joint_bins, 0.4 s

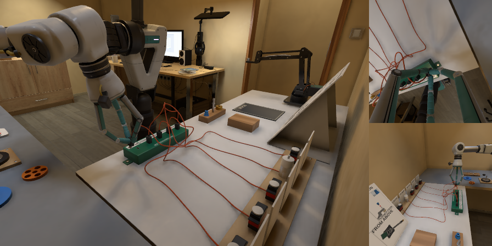R joints 116 93 -107 113 -74 87 -8, 386 -358 86, -2 30 -96, -89 -45 -12, 6, tips 0 -12 198, 2 1 197, -11 7 199. Torso joints 256. Camera 822 -641 358, -58 71 -40, 77 64 1

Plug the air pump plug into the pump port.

138 139 105 127 150 115 106 6 128 128 128 129 128 128 128 128 128 127
